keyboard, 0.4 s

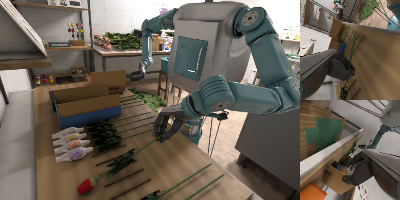R -100 330 988, -81 26 -52, 56 6 -83, 28, tips 15 26 124, 21 68 126, 4 68 126. L 62 332 416, -32 92 -21, 53 -1 -85, 0, tips 14 -44 123, 21 -52 125, 4 -50 124. Base. Camera 1219, 3 43 90, 100 -7 0

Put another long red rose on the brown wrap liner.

L> a9 r48 s3 k9 j14 thumb 1 -1 0 index 1 -1 0
